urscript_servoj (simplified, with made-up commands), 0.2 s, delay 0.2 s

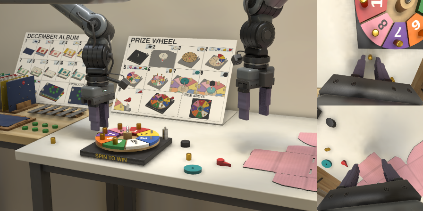R joints 95 56 -129 113 -56 -11 -96, 381 -322 112, 0 0 -100, 86 -52 0, 66. L joints 78 26 -122 109 -57 -22 -110, 329 124 42, 0 0 -100, -98 18 0, 29. Torso joints 598. Base. Camera -765 -542 421, 89 39 -24, 40 -92 -1
right: servoj([1.6559, 0.9840, -2.2580, 1.9749, -0.9804, -0.1876, -1.6801])
right: rq_move(76)
left: servoj([1.3590, 0.4473, -2.1359, 1.9055, -0.9926, -0.3838, -1.9200])
left: rq_move(177)
set_torso([0.598])
set_base([0.000, 0.000, 0.0000])

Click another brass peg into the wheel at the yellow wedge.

left: servoj([1.3132, 0.4389, -2.1570, 1.8409, -0.9417, -0.3975, -1.9757])
